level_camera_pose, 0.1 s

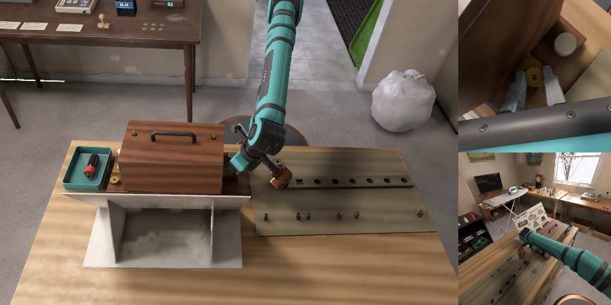R 62 907 803, -35 89 28, 60 -1 80, 25. Camera 954, 4 72 69, 100 -5 0
R515727451465589528560499580025

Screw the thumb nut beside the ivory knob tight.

R516727451454589500499500600037
